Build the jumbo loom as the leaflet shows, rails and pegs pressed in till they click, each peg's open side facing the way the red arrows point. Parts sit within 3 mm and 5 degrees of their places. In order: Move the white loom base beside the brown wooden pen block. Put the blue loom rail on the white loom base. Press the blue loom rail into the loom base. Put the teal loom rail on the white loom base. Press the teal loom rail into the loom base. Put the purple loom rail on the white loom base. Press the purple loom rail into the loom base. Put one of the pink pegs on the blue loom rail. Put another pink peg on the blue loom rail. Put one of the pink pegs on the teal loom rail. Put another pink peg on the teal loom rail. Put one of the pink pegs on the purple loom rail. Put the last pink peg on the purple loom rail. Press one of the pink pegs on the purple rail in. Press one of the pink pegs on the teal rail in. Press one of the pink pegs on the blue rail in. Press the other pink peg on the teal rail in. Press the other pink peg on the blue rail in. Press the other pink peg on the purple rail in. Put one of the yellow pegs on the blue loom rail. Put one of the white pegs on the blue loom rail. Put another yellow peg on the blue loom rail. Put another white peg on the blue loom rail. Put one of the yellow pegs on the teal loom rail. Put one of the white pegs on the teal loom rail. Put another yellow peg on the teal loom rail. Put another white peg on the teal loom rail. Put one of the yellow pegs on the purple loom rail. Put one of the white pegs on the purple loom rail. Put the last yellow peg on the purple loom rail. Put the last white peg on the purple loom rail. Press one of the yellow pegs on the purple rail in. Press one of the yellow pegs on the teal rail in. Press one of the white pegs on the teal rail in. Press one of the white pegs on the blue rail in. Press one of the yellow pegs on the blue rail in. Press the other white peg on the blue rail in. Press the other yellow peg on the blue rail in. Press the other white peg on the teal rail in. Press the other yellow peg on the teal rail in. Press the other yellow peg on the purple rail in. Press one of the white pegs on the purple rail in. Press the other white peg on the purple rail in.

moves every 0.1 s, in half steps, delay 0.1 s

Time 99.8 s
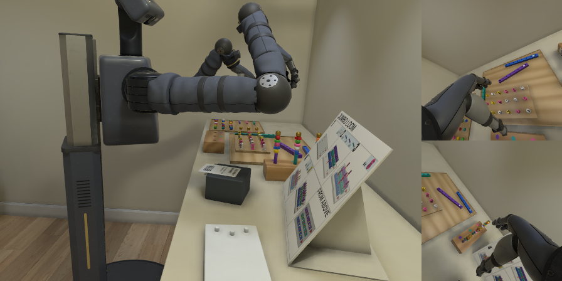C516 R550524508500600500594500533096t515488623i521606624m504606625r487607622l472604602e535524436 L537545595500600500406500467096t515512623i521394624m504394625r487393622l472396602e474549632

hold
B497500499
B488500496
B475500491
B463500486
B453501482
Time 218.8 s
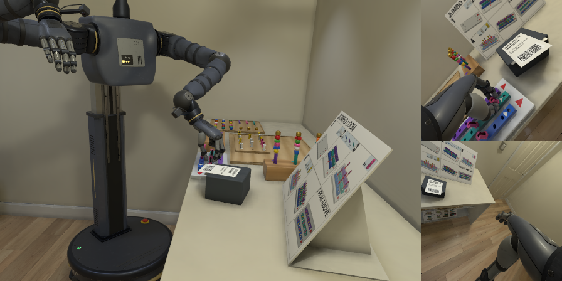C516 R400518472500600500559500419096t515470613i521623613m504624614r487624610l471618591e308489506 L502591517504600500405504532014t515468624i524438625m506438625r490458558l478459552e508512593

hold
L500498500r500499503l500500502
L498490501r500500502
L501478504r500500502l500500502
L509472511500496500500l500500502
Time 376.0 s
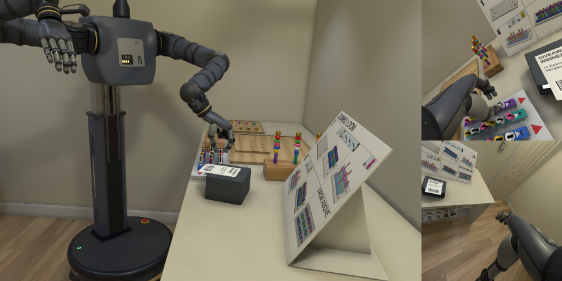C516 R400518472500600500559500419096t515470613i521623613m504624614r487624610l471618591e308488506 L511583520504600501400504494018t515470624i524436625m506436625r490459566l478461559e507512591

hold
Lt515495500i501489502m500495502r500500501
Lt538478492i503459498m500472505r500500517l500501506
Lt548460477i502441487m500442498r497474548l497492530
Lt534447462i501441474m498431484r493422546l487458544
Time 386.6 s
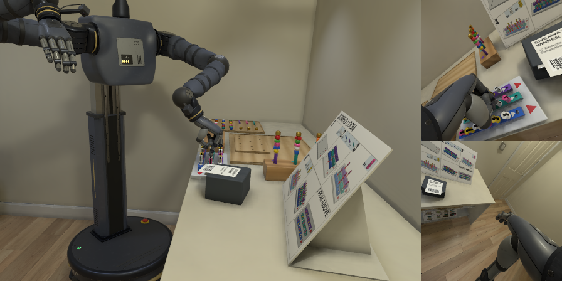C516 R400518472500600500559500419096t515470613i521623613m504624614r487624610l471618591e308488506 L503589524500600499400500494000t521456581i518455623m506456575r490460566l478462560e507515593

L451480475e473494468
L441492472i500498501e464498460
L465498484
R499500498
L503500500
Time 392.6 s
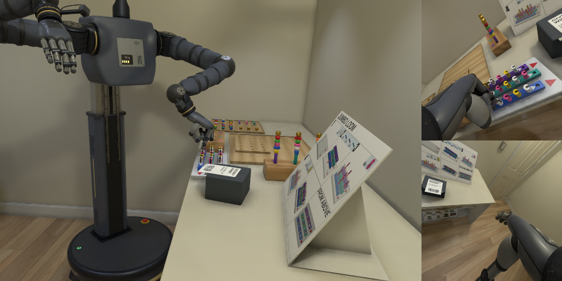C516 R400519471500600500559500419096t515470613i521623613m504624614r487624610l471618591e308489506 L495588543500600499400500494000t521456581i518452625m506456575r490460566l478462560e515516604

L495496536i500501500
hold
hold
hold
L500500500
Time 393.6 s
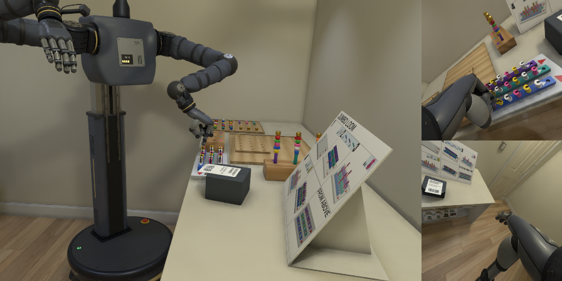C516 R400518472500600500559500419096t515470613i521623613m504624614r487624610l471618591e308488506 L494586549500600499400500494000t521456581i517452625m506456575r490460566l478462560e517514607

L500506500
L505506506i500501500
L508508507
L505512504i500498501
L503518500
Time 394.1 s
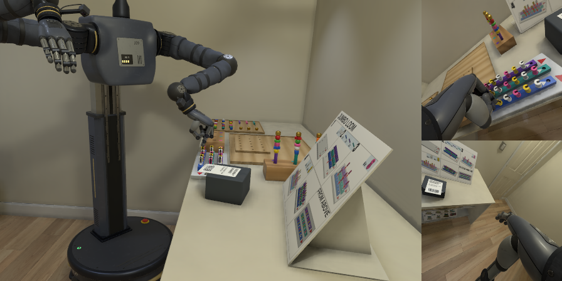C516 R400518472500600500559500419096t515470613i521623613m504624614r487624610l471618591e308488506 L495587549500600499400500494000t521456581i518455624m506456575r490460566l478462560e517515607

L500524500
L500524503i499495502
L498522504
L498510504i498494502
L497486502
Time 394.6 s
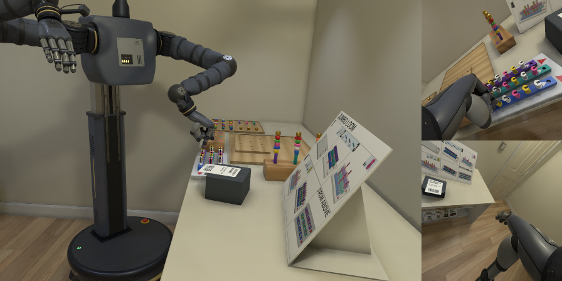C516 R400518472500600500559500419096t515470613i521623613m504624614r487624610l471618591e308488506 L496589549501600498400501494000t521456581i518456623m506456575r490460566l478462560e517516608

L515476493i499494502e506482501
L545480480i500499500e510476507
L551494481i500502499e509482508
L528498491
Li500502499
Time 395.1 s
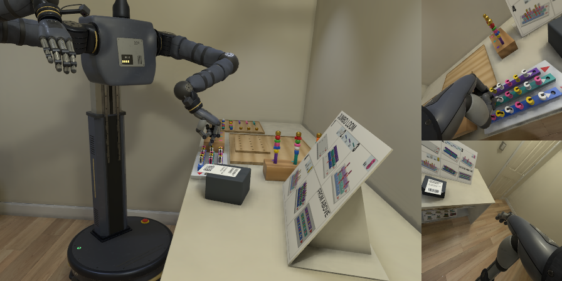C516 R400518472500600500559500419096t515470613i521623613m504624614r487624610l471618591e308488506 L502586546500600500400500494000t521456581i517451625m506456575r490460566l478462560e518512609

L500500500i500501500
hold
L500502500
L498506501
L498510501
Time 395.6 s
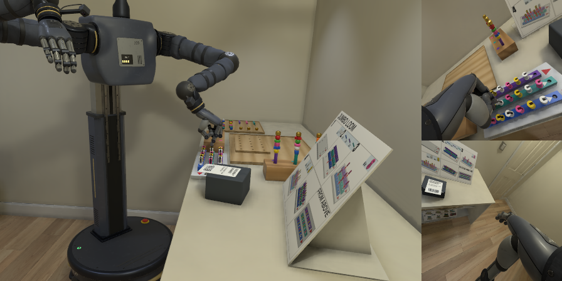C516 R400518472500600500559500419096t515470613i521623613m504624614r487624610l471618591e308488506 L503586546500600500400500494000t521456581i517452625m506456575r490460566l478462560e518512609

L498508501
L500506500
L503506498i500499500
L504508499
L503512500i500498501
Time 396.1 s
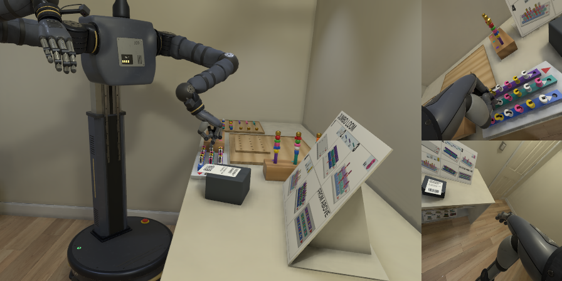C516 R400518472500600500559500419096t515470613i521623613m504624614r487624610l471618591e308488506 L503587546500600499400500494000t521456581i518454624m506456575r490460566l478462560e518513609

L501518502i499496502
L501526502
L501530504i499493503
L500528507i499493502
L499510506i498492503
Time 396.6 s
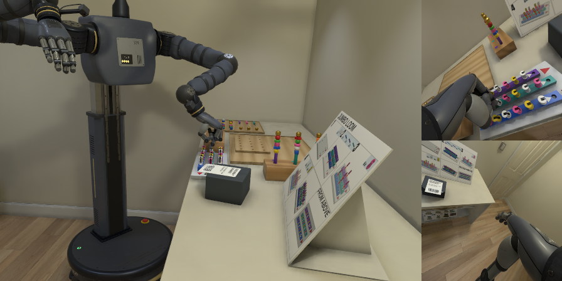C516 R400518472500600500559500419096t515470613i521623613m504624614r487624610l471618591e308488506 L504589545501600499400501494000t521456581i518458622m506456575r490460566l478462560e518514609

L499490506
L499480516i498492503
L498482537i499496501e515484523
L497492542i500501500
L498496524
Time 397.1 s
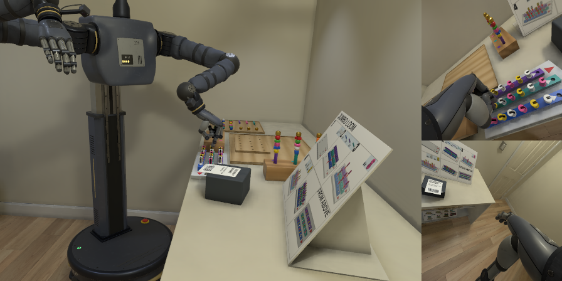C516 R400519471500600500559500419096t515470613i521623613m504624614r487624610l471618591e308488506 L503587549500600500400500494000t521456581i517450625m506456575r490460566l478462560e520512612

Li500502499
hold
R499502498 Li500501500
hold
hold
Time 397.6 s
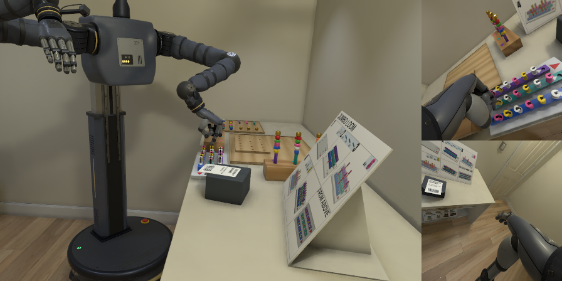C516 R400518471500600500559500419096t515470613i521623613m504624614r487624610l471618591e308488506 L503586552500600500400500494000t521456581i517452624m506456575r490460566l478462560e520512614

R501498502 L502500503
hold
hold
hold
hold
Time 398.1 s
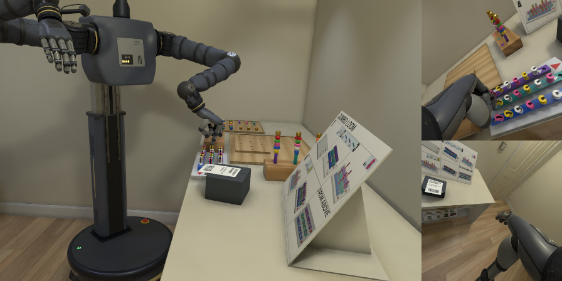C516 R400518471500600500559500419096t515470613i521623613m504624614r487624610l471618591e308488506 L503586552500600500400500494000t521456581i517452625m506456575r490460566l478462560e521512614

L498504501
L497506500
L497508500
L499506498
L504506502
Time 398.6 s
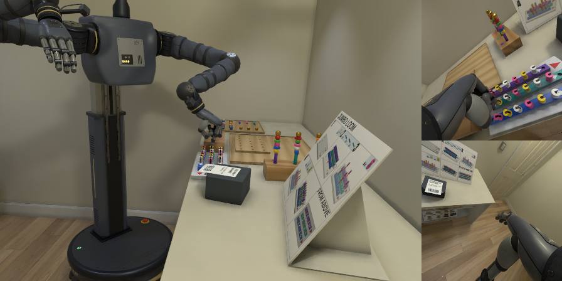C516 R400518472500600500559500419096t515470613i521623613m504624614r487624610l471618591e308488506 L503587552500600499400500494000t521456581i517453624m506456575r490460566l478462560e520512613

L506506505i500498501
L506510505
L502516503
L500522503i499497501
L497526502
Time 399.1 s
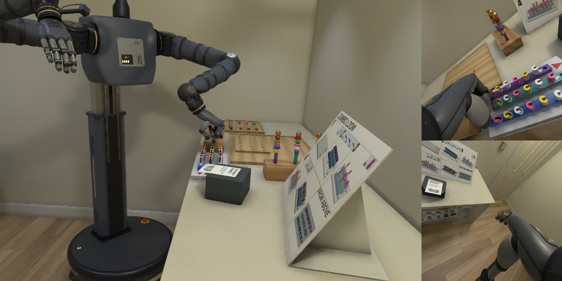C516 R400518472500600500559500419096t515470613i521623613m504624614r487624610l471618591e308488506 L504588552500600499400500494000t521456581i518454624m506456575r490460566l478462560e520513614

L498522504
L498518504i499495502
L498498504
L506478501i499494502
L532476483e507478502
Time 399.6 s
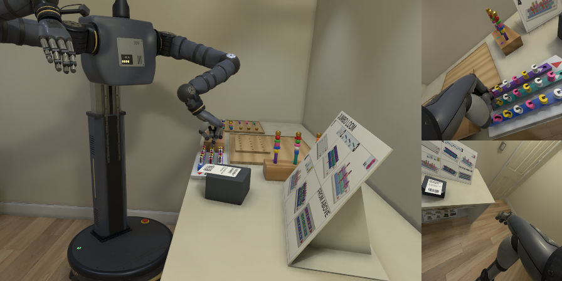C516 R400518472500600500559500419096t515470613i521623613m504624614r487624610l471618591e308488506 L504588553500600499400500494000t521456581i517452625m506456575r490460566l478462560e520514614

L553486470i500501500e504476495
L537496476e501486494
L514498489e500498500
hold
hold
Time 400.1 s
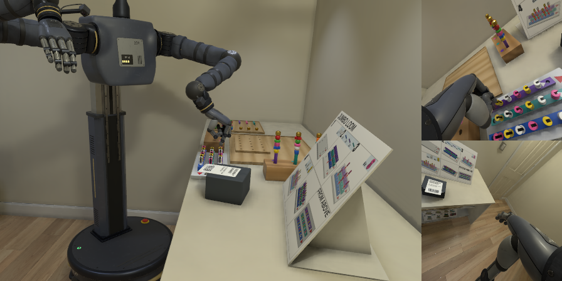C516 R400518471500600500559500419096t515470613i521623613m504624614r487624610l471618591e308488506 L512585548500600500400500494000t521456581i517452625m506456575r490460566l478462560e521510614

L498506501
L498510501
L497510500
L500506500
L502506503i500501500
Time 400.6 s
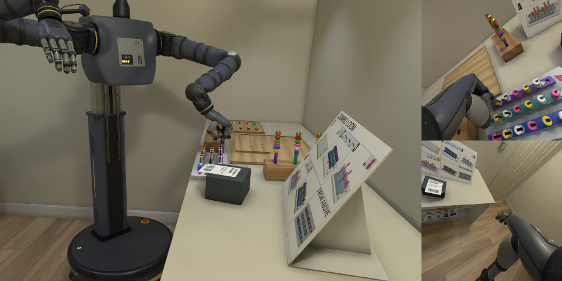C516 R400518472500600500559500419096t515470613i521623613m504624614r487624610l471618591e308488506 L512587548500600500400500494000t521456581i517452624m506456575r490460566l478462560e521511614

L505506506
L505510506i500499500
L504514505
L500522503
L498528501
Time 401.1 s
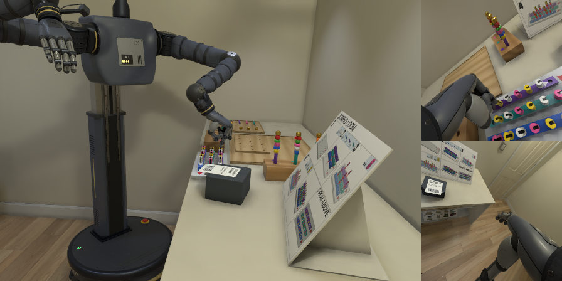C516 R400518472500600500559500419096t515470613i521623613m504624614r487624610l471618591e308488506 L513588549500600499400500494000t521456581i518455623m506456575r490460566l478462560e521512615

L498526501i499494502
L497518502i499495502
R503502498 L497500502i499493502
R503502498 L496482498i499495501e503484498
L497480472i499497501e493484475
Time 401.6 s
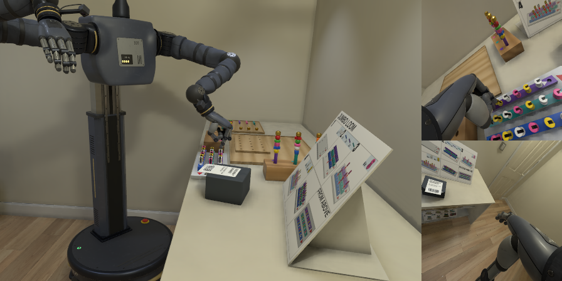C516 R400518472500600500559500419096t515470613i521623613m504624614r487624610l471618591e308488506 L512588549500600499400500494000t521456581i517451625m506456575r490460566l478462560e521512615

L494486452i500502499
L492494463i501504499
L496498485i500502500
R503500500 Li500501500
Li499500500
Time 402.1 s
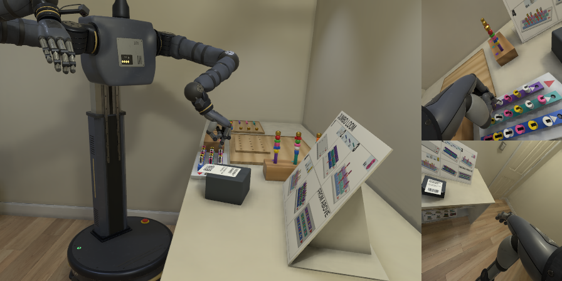C516 R400518471500600500559500419096t515470613i521623613m504624614r487624610l471618591e308488506 L511586541500600500400500494000t521456581i517452625m506456575r490460566l478462560e519511609

Li500499500
L502506499
L502510499
L504516502
L505518506i500498501
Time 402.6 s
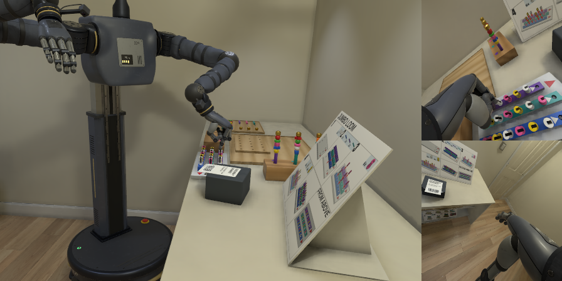C516 R400518471500600500559500419096t515470613i521623613m504624614r487624610l471618591e308488506 L512587541500600500400500494000t521456581i518454624m506456575r490460566l478462560e518511609

L503522508i500498501
L501528504
L498524501i499497501
L495518504
L495498504i498494502
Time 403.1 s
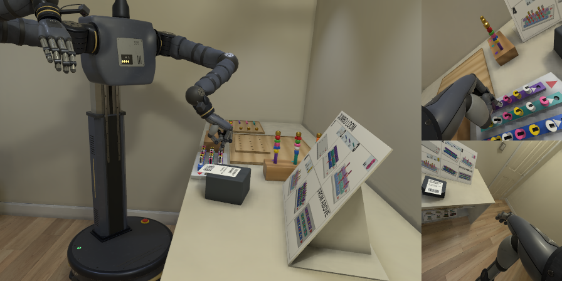C516 R400518472500600500559500419096t515470613i521623613m504624614r487624610l471618591e308488506 L513589541501600498400501494000t521456581i518456623m506456575r490460566l478462560e518513609

L496476505i498493502
L500460503e508474504
L500454500i500499500e507472502
L500470500i500499500e504484502
Le500492497
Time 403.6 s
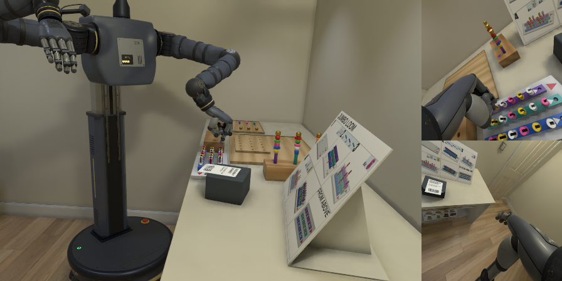C516 R400518472500600500559500419096t515470613i521623613m504624614r487624610l471618591e308488506 L512581542500600499400500494000t521456581i517453624m506456575r490460566l478462560e520509610

Li500498501
Li500498501
L500500500
hold
L497500500
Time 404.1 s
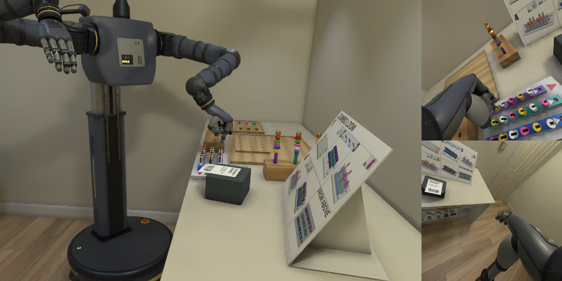C516 R400518471500600500559500419096t515470613i521623613m504624614r487624610l471618591e308488506 L512581542500600500400500494000t521456581i518452625m506456575r490460566l478462560e520508610

Li500501500
L499500498
hold
hold
hold
L499506478
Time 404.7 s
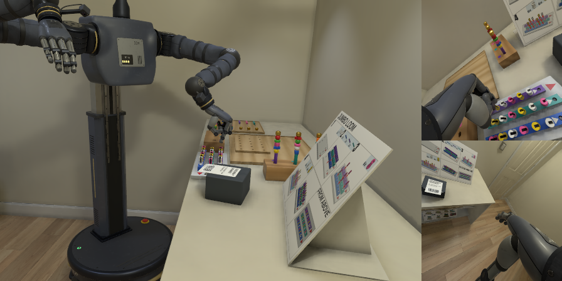C516 R400518471500600500559500419096t515470613i521623613m504624614r487624610l471618591e308488506 L512581542500600500400500494000t521456581i518453624m506456575r490460566l478462560e520508610

L498514454
L495520428
L492524413
L492520423
L496514445
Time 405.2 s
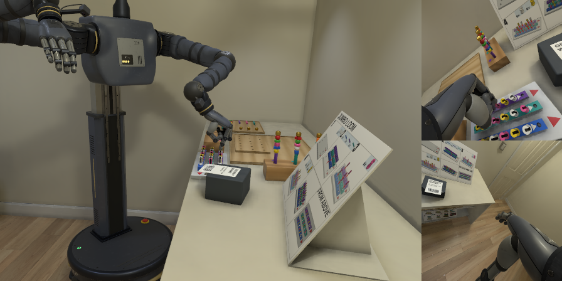C516 R400518471500600500559500419096t515470613i521623613m504624614r487624610l471618591e308488506 L511585528500600500400500494000t521456581i518453624m506456575r490460566l478462560e512512598

L499506473
hold
hold
hold
L498504501
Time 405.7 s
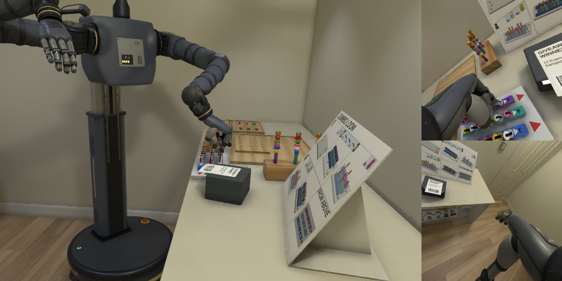C516 R400518472500600500559500419096t515470613i521623613m504624614r487624610l471618591e308488506 L511587520500600500400500494000t521456581i518453624m506456575r490460566l478462560e507513593

L498508501
L501512502
L506516501
L504522502i499498501e496506498
L502528503e495506496
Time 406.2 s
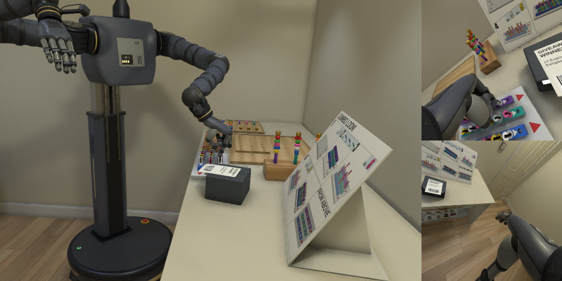C516 R400518472500600500559500419096t515470613i521623613m504624614r487624610l471618591e308488506 L511588520500600499400500494000t521456581i518455624m506456575r490460566l478462560e507514593

L500522503i499496501
L496518505
L496500505i499495502
R502500499 L491480504i499495502
L465480504
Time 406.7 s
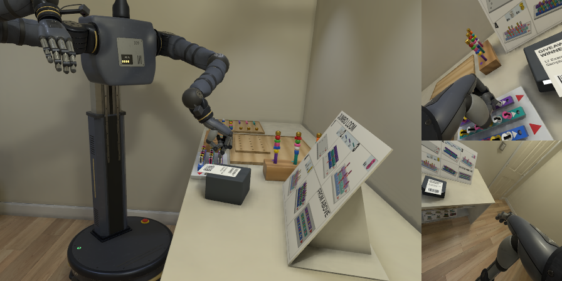C516 R400518472500600500559500419096t515470613i521623613m504624614r487624610l471618591e308488506 L511589520500600499400500494000t521456581i518455623m506456575r490460566l478462560e507514593

R501498502 L436488506
L419500506
L424502503
L453504501e483500481
R500500500 Le494496492
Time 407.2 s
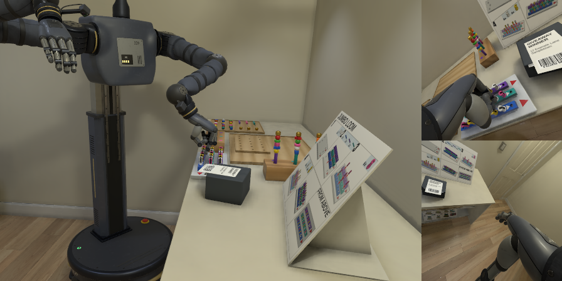C516 R400518472500600500559500419096t515470613i521623613m504624614r487624610l471618591e308488506 L496586521500600499400500494000t521456581i517452625m506456575r490460566l478462560e504515589

hold
hold
hold
hold
L498506497
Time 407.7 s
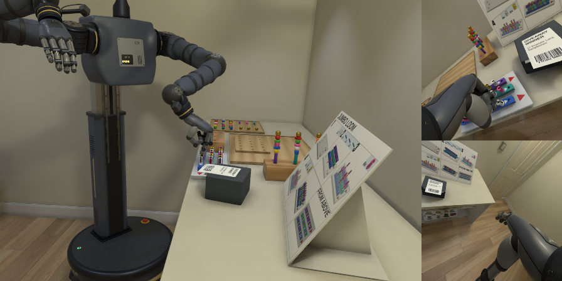C516 R400518472500600500559500419096t515470613i521623613m504624614r487624610l471618591e308488506 L494587521500600500400500494000t521456581i517452625m506456575r490460566l478462560e503514589

L498512497
L496512498
L499508498
L501506502i500499500
L504506505
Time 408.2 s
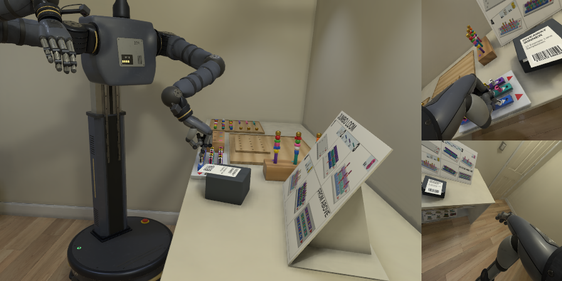C516 R400518472500600500559500419096t515470613i521623613m504624614r487624610l471618591e308488506 L494588521500600499400500494000t521456581i517452625m506456575r490460566l478462560e502515588

Li500498501
L502510503i499496502
L500516503i499498501
L500520503i500499500
L498522504i500499500
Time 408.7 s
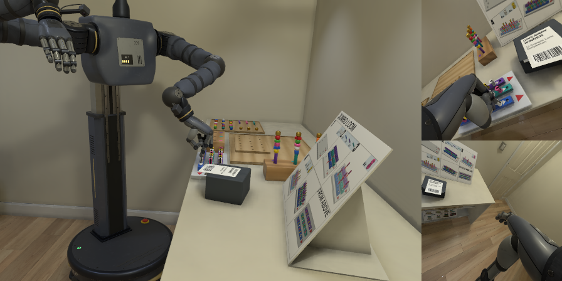C516 R400518472500600500559500419096t515470613i521623613m504624614r487624610l471618591e308488506 L494589521500600499400500494000t521456581i517453624m506456575r490460566l478462560e503516588

L498518504
L498498504i500499501
R500502497 L497476502i499498501
L498460501i499499501
L498458501i500499500
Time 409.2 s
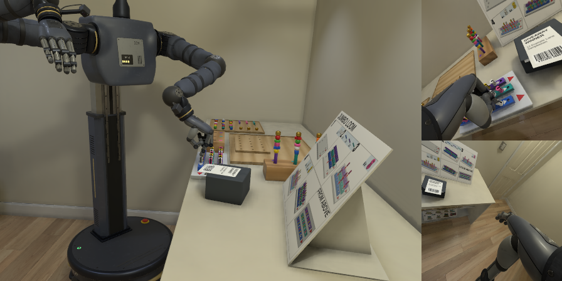C516 R400519471500600500559500419096t515470613i521623613m504624614r487624610l471618591e308488506 L494587521500600499400500494000t521456581i517453624m506456575r490460566l478462560e504515589

L498476501
R503498500 L501492502
hold
hold
hold
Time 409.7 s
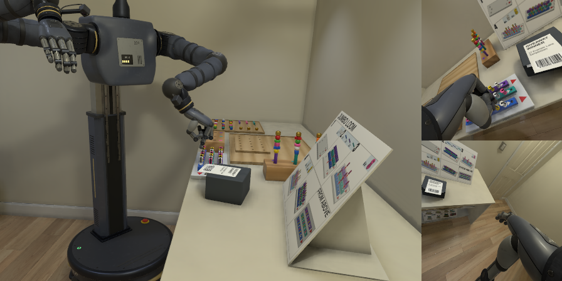C516 R400518471500600500559500419096t515470613i521623613m504624614r487624610l471618591e308488506 L494582521500600500400500494000t521456581i518454624m506456575r490460566l478462560e505513589

hold
R498500501 Lt500500502i499495502
Lt499500514i498481504m499499511
Lt497516537i499462505m498488533
Lt495544540i503451500m499459546
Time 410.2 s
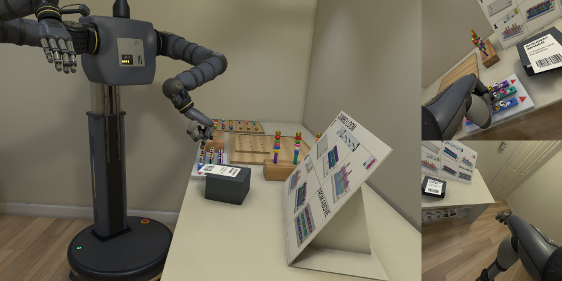C516 R400518471500600500559500419096t515470613i521623613m504624614r487624610l471618591e308488506 L494582521500600500400500494000t521456585i517449626m506457577r490460566l478462560e505513589

Lt495554525i505462498m499446537l501499500
Lt497538506i506474495m502453515
Lt499517498i505487497m502474502
Lt500505499i503493498
hold
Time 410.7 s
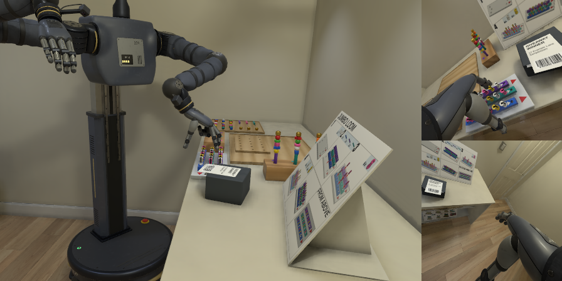C516 R400518471500600500559500419096t515470613i521623613m504624614r487624610l471618591e308488506 L494582521500600500400500494095t515509624i522398626m505400626r490460566l478461560e505513589

Lt500497501i500503501m500501500
L506502511500504500500t500487501i500512501m500510499e509490506
L512504526500510500500t500486501m500511500e524488522
L522508551500518500500t500489500i500510500m500512500
L530510575500528500500t500490499i500510499m500512500
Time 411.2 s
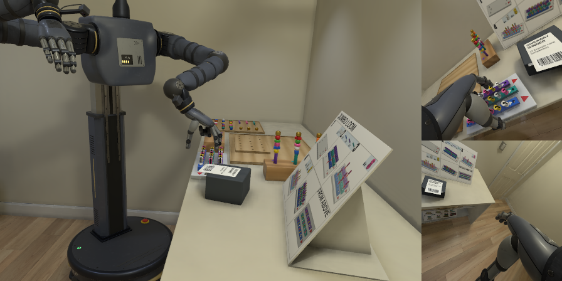C516 R400518471500600500559500419096t515470613i521623613m504624614r487624610l471618591e308489506 L495582524500600500400500498081t515500625i524405626m506403625r490460566l479461560e507511591

L534512580500530500500t500488500i500511500m500512500
L529512571501526502500t500487500i500511500m500512500
L521514554501522502500t500488500i500512500m500512500e532490559
L515516536500518500500t500490500i500512500m500512500e520492540
L508514517500510500500t500491500i500512500m500512500
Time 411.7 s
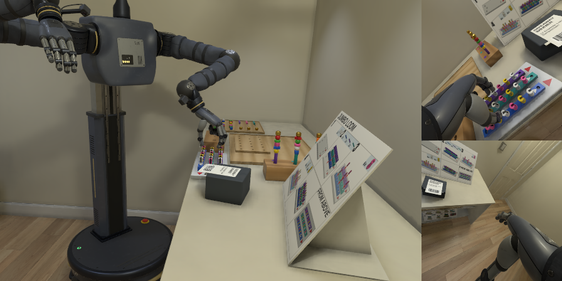C516 R400518472500600500559500419096t515470613i521623613m504624614r487624610l471618591e308488506 L502585542500600500402500521046t515483624i524422625m506422625r490460566l479461560e520509611

Lt500491500i500510500m500511500
L501500502t500497500i500506500m500505500
Lt500497500i500503500m500503500
hold
L500502500t500499500
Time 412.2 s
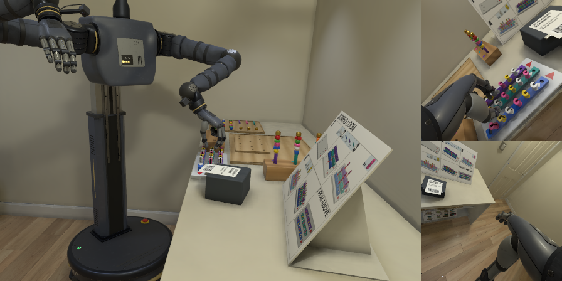C516 R400518471500600500559500419096t515470613i521623613m504624614r487624610l471618591e308489506 L503587545500600500403500526022t515473625i524436626m506435626r490460566l479461560e521509613

L500506500t500497499i500502499m500502499
L498510501t500498500i500501500m500501500
L498514501
L498516501i500499500m500499500
L498514501
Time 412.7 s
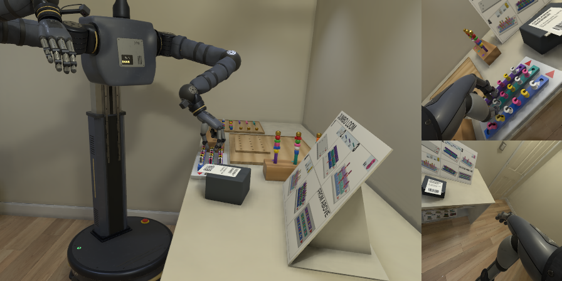C516 R400518471500600500559500419096t515470613i521623613m504624614r487624610l471618591e308489506 L503589545500600500403500526018t515470624i524437625m506437625r490460566l479461560e521510613

L500508500
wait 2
L500500500
Lt500495500i500503500m500504500
Lt500494500i500504500
Lt500494500i500504500m500505500
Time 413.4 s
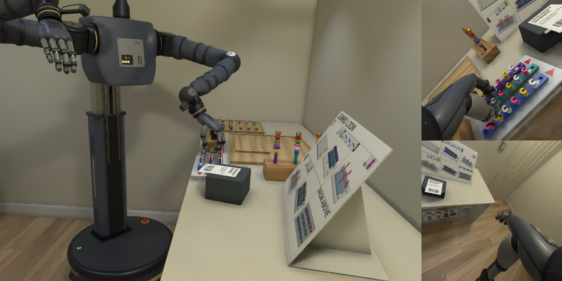C516 R400518471500600500559500419096t515470613i521623613m504624614r487624610l471618591e308489506 L503591545500600500403500526017t515469625i524437625m506437625r490460566l479461560e520511613

Lt500495500i500504500m500505500
Lt500495500i500504500m500499500
Lt500500499i500504500
Lm500499499
L501502502t500494498i499502499m500505499l500500499
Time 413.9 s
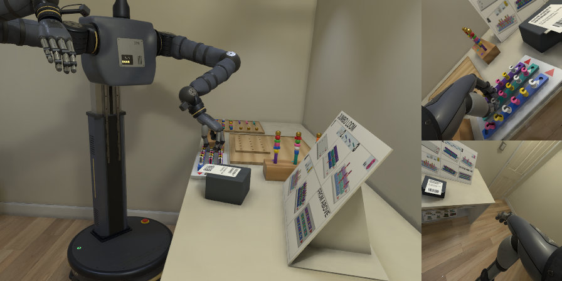C516 R400518472500600500559500419096t515470613i521623613m504624614r487624610l471618591e308489506 L503591545500600500403500526008t516464625i524442626m506439626r490460566l479461560e520511613

Lt500490498i499502499m500506499r500500497l500500497
Lt500491498l501500497
Lt500491498i499503499r500500497
L500500500500498500500t500490497i499504499m500505498r500500497l501499498
L500500500500486500500i499504498l501499498
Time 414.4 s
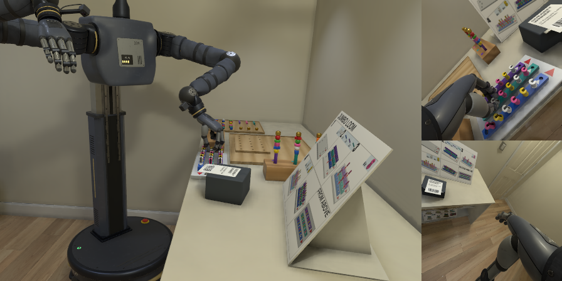C516 R400518471500600500559500419096t515470613i521623613m504624614r487624610l471618591e308489506 L503591545500600500403500526006t516462625i524443625m506440626r490460563l479461557e520511613

L500500500500474500500r500500497l500500498
L500500500500468500500r500499497l500500498
L501500502500466500500e487510480
L500500500500466500500m499506497r500499498l500499498
L500500500500470500500
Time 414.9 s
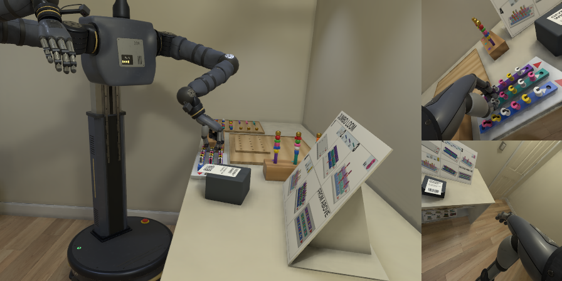C516 R400518471500600500559500419096t515470613i521623613m504624614r487624610l471618591e308488506 L503591545500600500400500504005t514462624i523443625m507440626r490459559l479460554e518514609

L501500502500482500500
L501500502t503490497m500507497r500499499l500499499
L501500502500498500500
Lt503489496l500499499
L500500500t502492498m500505498
